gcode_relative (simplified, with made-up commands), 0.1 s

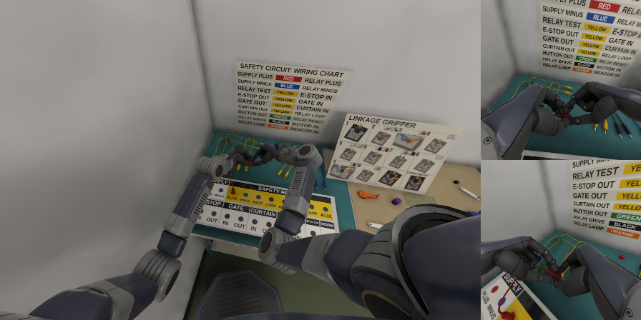R 544 -163 119, 3 68 -73, 100 -5 -1, 1, tips 15 36 124, 16 59 126, 7 45 63, -10 42 56, -22 42 51. L 544 -140 128, -2 -69 -72, -100 3 0, 7, tips 15 -35 125, 24 -57 126, 6 -57 126, -10 -40 66, -22 -39 59. Base. Head -11 52. Camera 108 -15 708, 61 -12 -78, -19 -98 0

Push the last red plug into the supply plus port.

T1 G91 G1 X0.0 Y0.0 Z0.0 A0.0 B0.0 C0.0 S0.6
T2 G91 G1 X0.0 Y0.0 Z0.0 A0.0 B0.0 C0.0 S0.0
T2 M100 (thumb) -0.1 -2.3 -0.8
